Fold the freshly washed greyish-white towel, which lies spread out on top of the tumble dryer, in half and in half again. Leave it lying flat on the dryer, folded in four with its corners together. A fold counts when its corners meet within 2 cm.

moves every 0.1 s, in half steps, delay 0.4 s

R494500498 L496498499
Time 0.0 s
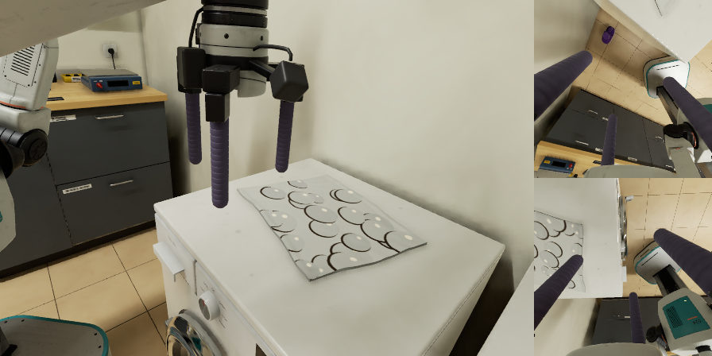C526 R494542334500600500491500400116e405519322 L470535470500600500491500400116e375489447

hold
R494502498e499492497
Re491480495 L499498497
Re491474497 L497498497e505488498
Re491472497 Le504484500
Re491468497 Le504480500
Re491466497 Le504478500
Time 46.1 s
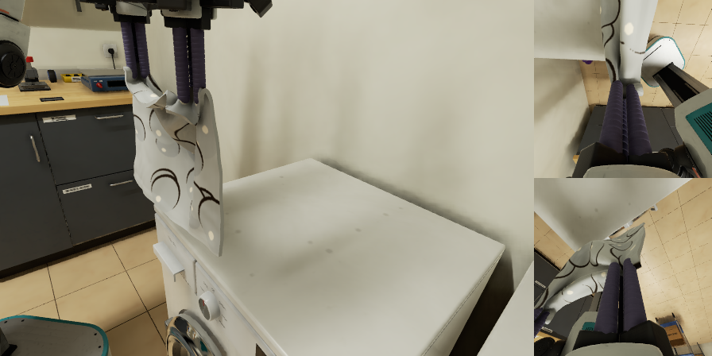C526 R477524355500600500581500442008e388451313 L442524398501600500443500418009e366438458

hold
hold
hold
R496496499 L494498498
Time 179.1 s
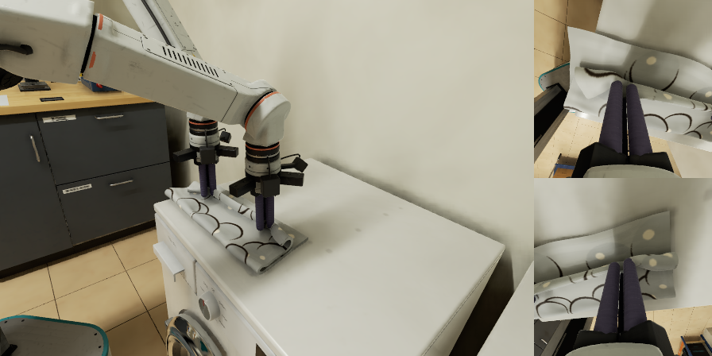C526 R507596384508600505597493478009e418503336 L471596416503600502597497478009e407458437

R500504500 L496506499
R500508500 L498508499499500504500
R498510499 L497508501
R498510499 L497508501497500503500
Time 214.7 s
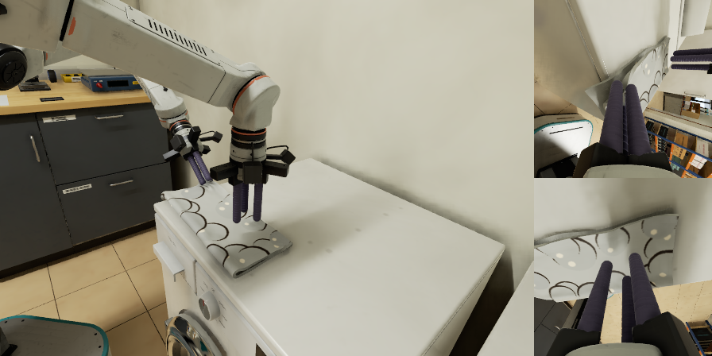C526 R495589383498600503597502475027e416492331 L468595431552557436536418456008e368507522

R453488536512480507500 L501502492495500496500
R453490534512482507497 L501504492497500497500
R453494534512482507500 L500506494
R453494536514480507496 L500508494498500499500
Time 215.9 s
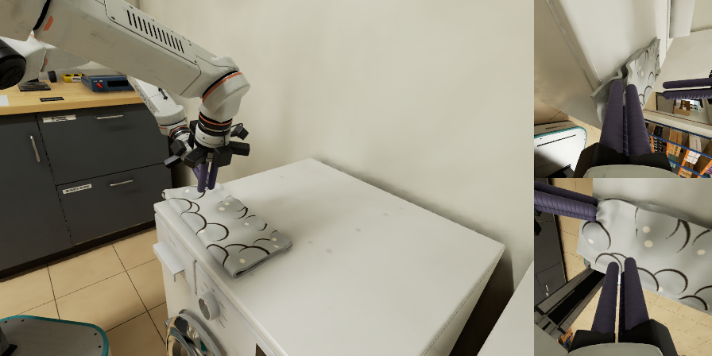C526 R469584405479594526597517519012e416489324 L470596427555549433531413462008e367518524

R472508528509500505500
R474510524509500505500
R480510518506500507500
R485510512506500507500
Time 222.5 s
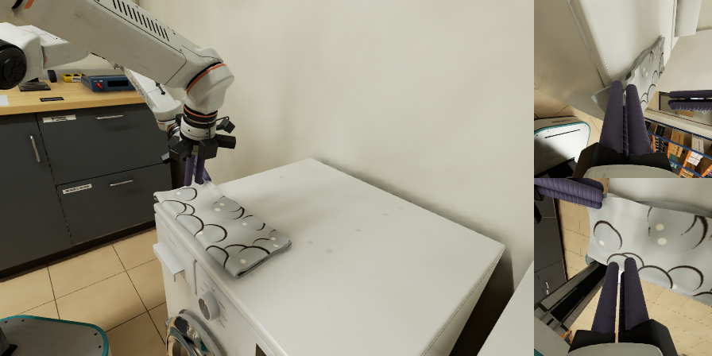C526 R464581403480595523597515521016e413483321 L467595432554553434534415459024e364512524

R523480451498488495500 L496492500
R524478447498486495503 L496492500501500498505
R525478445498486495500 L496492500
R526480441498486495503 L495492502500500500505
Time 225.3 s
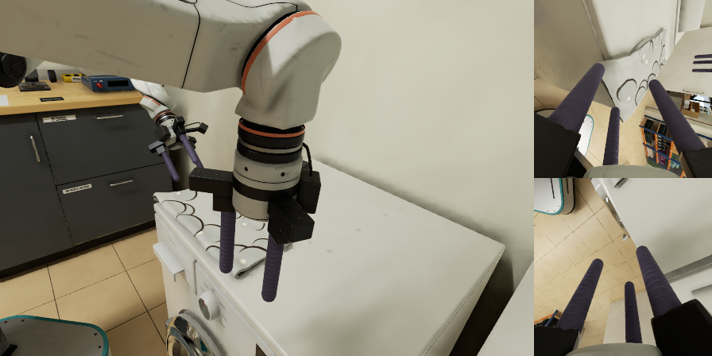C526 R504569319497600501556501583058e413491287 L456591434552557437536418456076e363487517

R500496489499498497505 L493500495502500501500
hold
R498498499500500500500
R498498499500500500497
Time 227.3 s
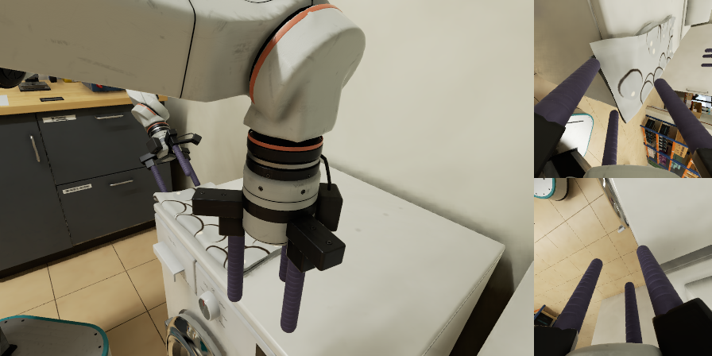C526 R507569311499600500551500586060e413492285 L453598427552558437537418456092e362503523

L505502481
L506498483
L505496487
L506496489
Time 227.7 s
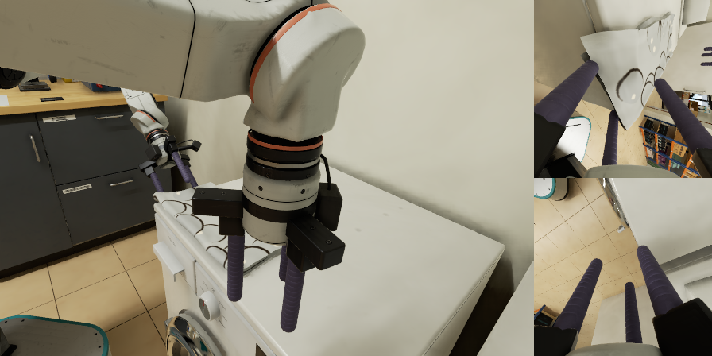C526 R507569312499600500551500586060e413492285 L454600422553555435535416458092e362515525

L506494489
L504494489
L503492493500500500491
L499490497
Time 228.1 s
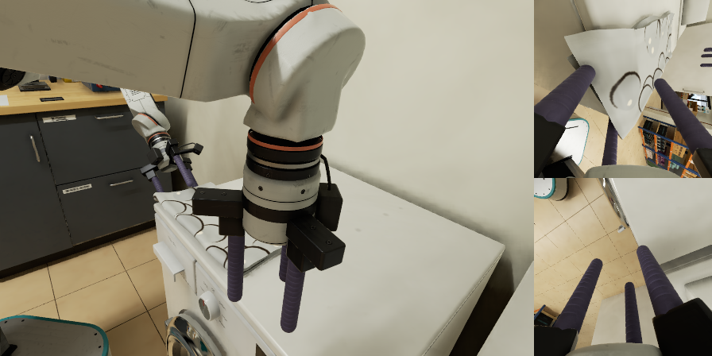C526 R507569312499600500551500586060e413492285 L456600419553555435534416458092e364520525

L497486501500500500483
L495482502
L496478500499500497490
L495484502499500497491
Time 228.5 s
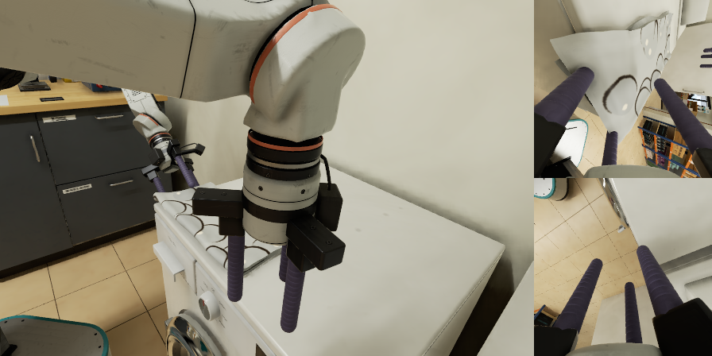C526 R507569312499600500551500586060e413492285 L457600417553555435535417458083e365520524

L496482500499500497488
L495490502
L493496506498500499476
L491498507
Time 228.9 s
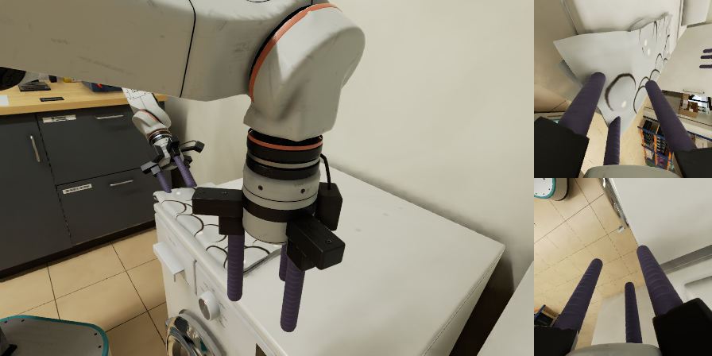C526 R507569312499600500551500586060e412492285 L457598418553555435535417458066e364518525

L495490502499500497482
L495494502
L496490499500502496490
L496496500
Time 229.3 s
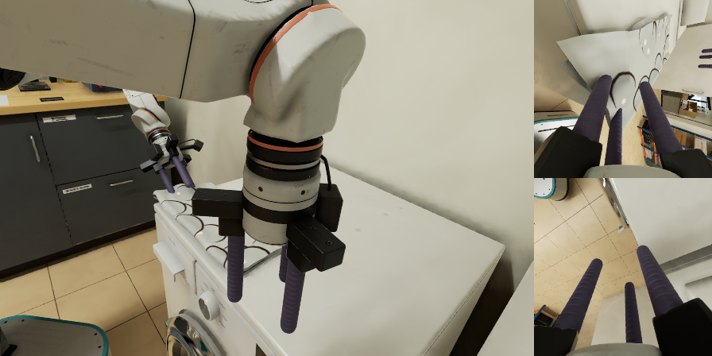C526 R507569312499600500551501586060e413492285 L456597420553555435536417458043e363516524

L497492497499500497490
L496494499
L500490496497500497493
L497494497
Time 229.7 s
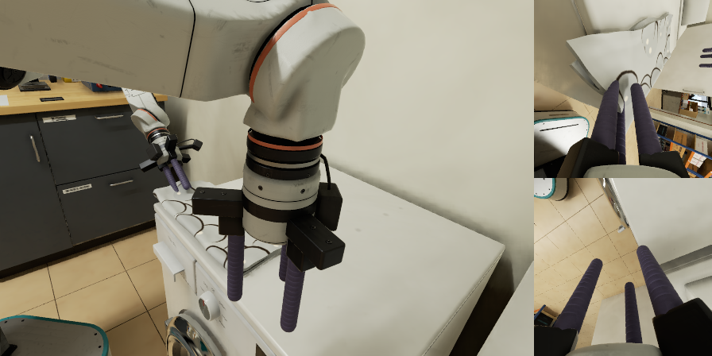C526 R507569312499600500551500586060e412492285 L455598421553555435535417457023e363515524

L500494496
hold
L500496496499500497497
L500496496499500497497
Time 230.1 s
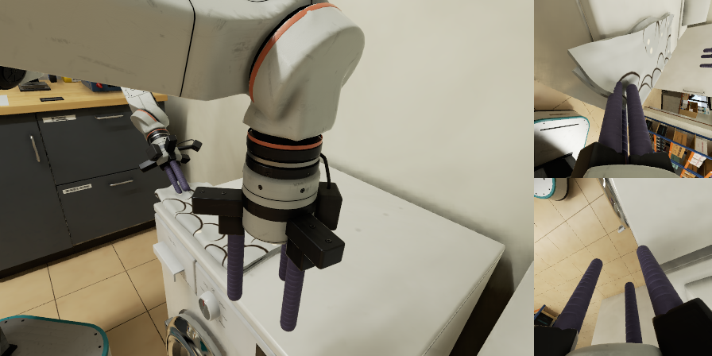C526 R507569312499600500551500586060e412492285 L454599421553555436536417458010e362515525

L500496496499500497497
L500496496501500498497
L500496496501500498497
L500496496499502497497
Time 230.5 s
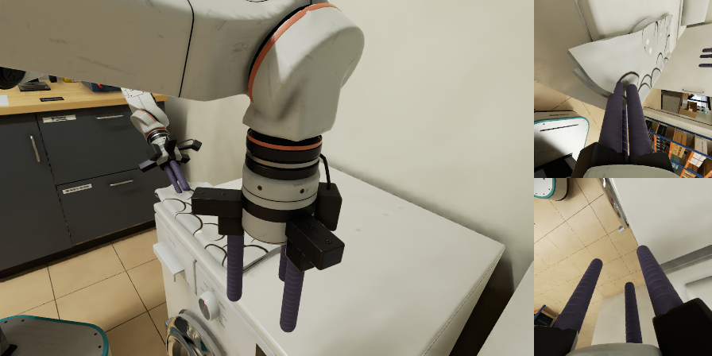C526 R507569312499600500551500586060e413492285 L454599421553555436536417458010e362515525

hold
L500496496499500497497
L500496496499498497497
L500496496498500499497
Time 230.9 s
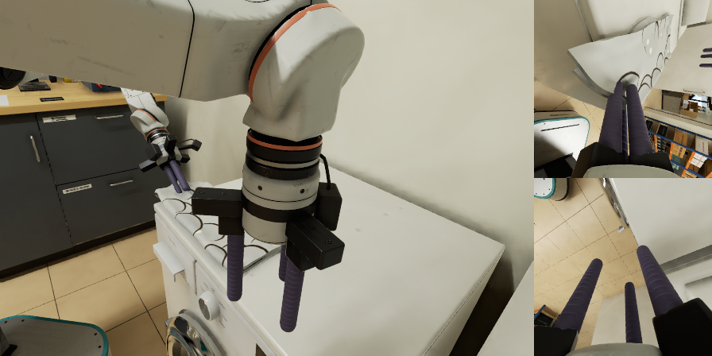C526 R507569312499600500551500586060e413492285 L454599421553555435535417457010e363514524

L500496496500500500497
L500496496501500498497
L500496496499500497497
L500496496499500497497
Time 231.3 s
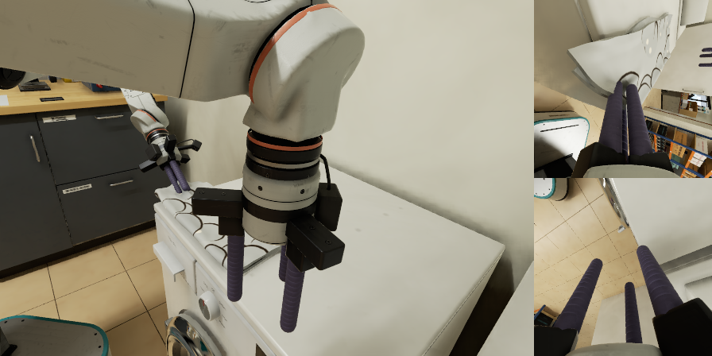C526 R507569312499600500551500586060e413492285 L454599421553555435535416458010e363514524

hold
hold
L500490494500500500500
L503482491504500501500
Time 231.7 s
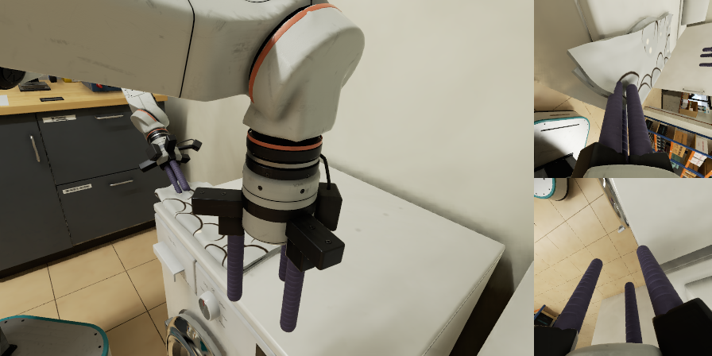C526 R507569312499600500551500586060e413492285 L454599421553555436535417457010e362515525

L506474489504500501500
L507468486502500501500
L505474487502500501500
L503478493505500504497
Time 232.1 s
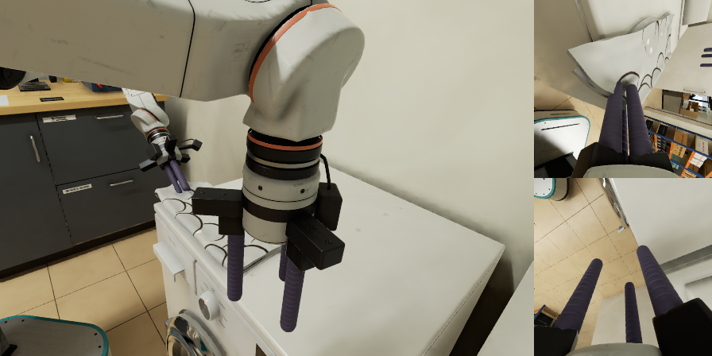C526 R507569312499600500551501586060e413492285 L454599421552558437537419456010e364512524

R497498501 L503476493507500505497
L503476491507500505497
L504476489509498505500
L504476489508498507500
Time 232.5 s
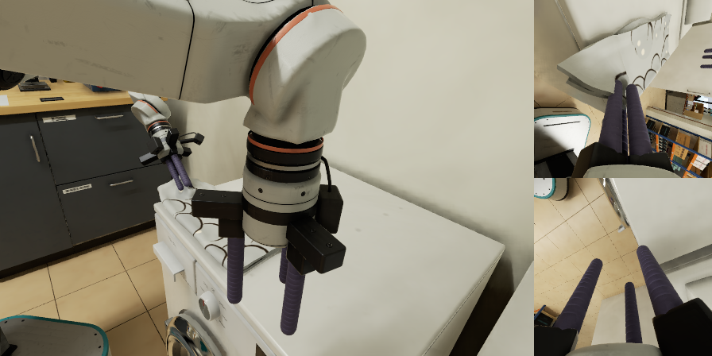C526 R507569311499600500551500586060e412492285 L457593419550561439539421453010e368504521

L505474487508500507500e541410447
R496498499 L509474486511500506500
L507478486510500508500e536420439
L507480488508500507500
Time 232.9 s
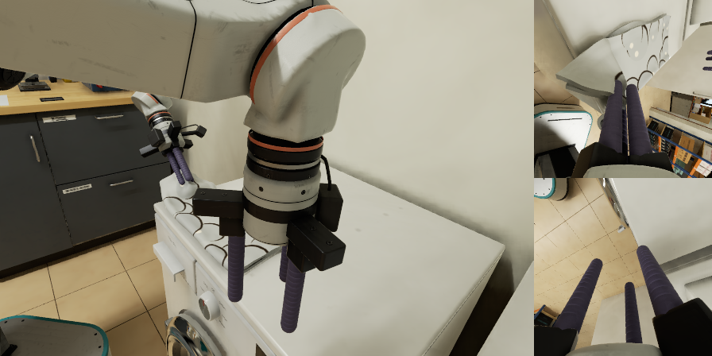C526 R507569311499600500551500586060e413492285 L458588417548567443543425449010e373493516

L509478488509500505500
L510476485510500508500
L511474483511498511500
R498498499 L513474481512498509500
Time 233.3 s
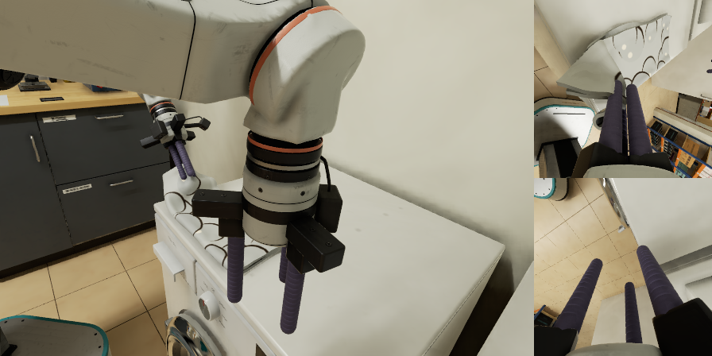C526 R507569311499600500551500586060e412492285 L460583414544573448547432444010e379476504

L514474480512500509500
L515476478511500511500
L516478480511500511500
L514480480512500509500
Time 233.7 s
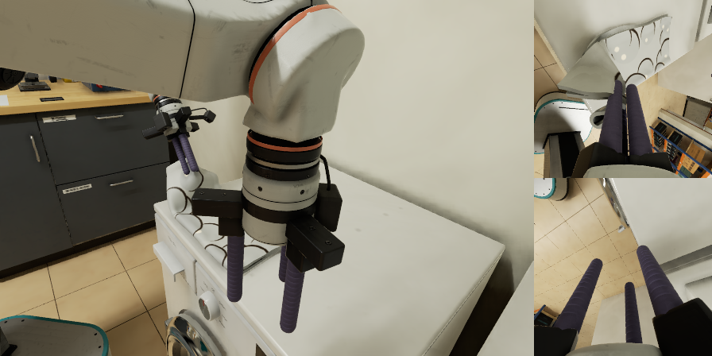C526 R507569312499600500551500586060e412492285 L464578411539580454552440440009e382472499

L514482480514498509500
L514482480513498511500
L516482480511498511500
L516484480511498511500
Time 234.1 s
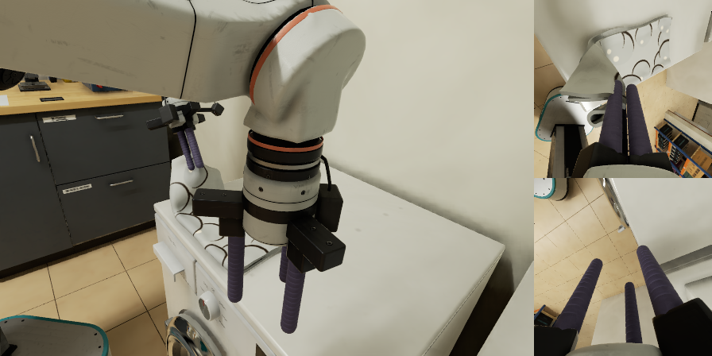C526 R507569311499600500551500586060e412492285 L467573406533586461556449435009e388469493

L514486480513498511500e533484446
L515486478514500509500
L517488477514500509500
L517492478513498511500
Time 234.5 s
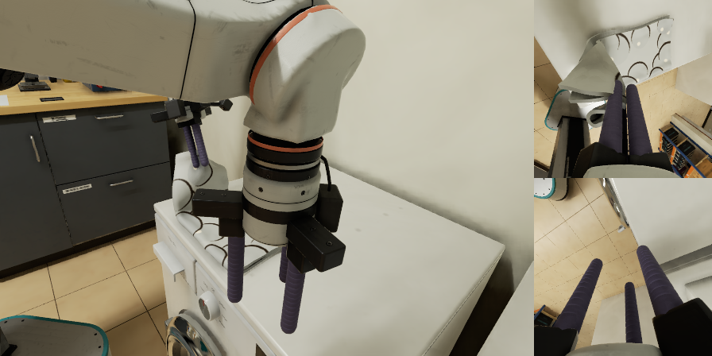C526 R507569311499600500551500586060e412492285 L471570402526592470561461431009e394466484

L517494477511498511500
L519498477511498511500
L520502475511498511500
L520504475512498509500
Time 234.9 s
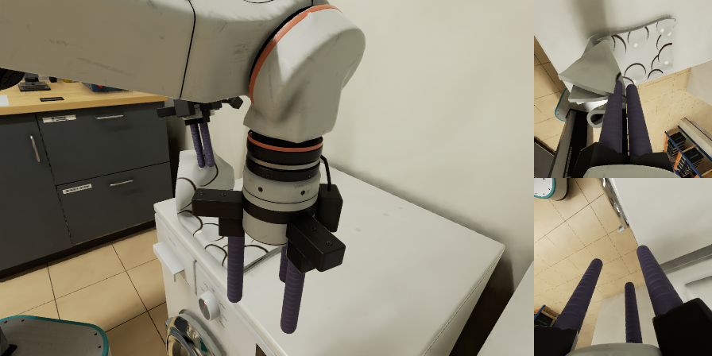C526 R507569311499600500551500586060e412492285 L475568397518596480565473429009e400463472

L520504475514500509500
L518506475513500511500
L519508473511498511500
L520510475510498508500
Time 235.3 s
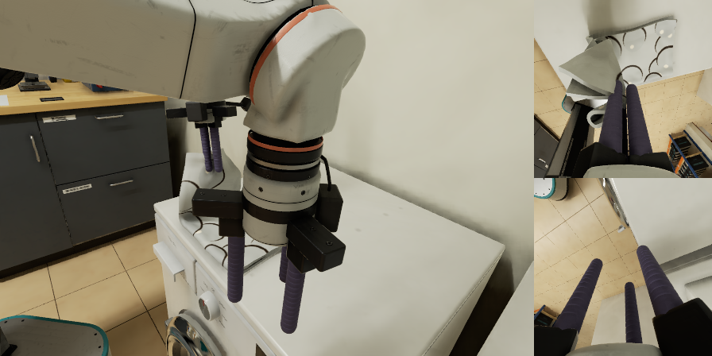C526 R507569311499600500551500586060e412492285 L480569392510599489567485428009e407464460

L519512477510498508500
L519514477510498508500
L517516477510498508500e528534436
L517520478510498508500
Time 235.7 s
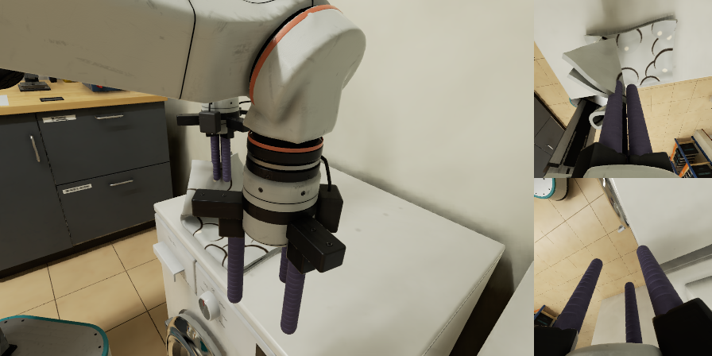C526 R507569311499600500551500586060e412492285 L485571386502600498569497427009e414468447

L515520482508500507500
L514520484506500507500
L512520485505498504500
L509524486505498504500
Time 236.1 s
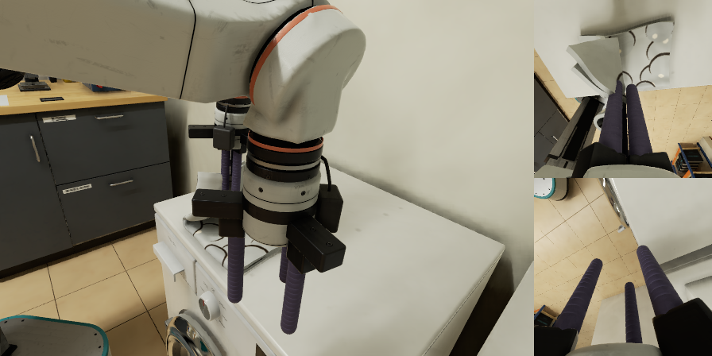C526 R507569311500600500551500586060e412492285 L490575380495600505570507429009e420474434

L509524486
L509524488504498501500
L508522490503498503500
L507522492503500503500
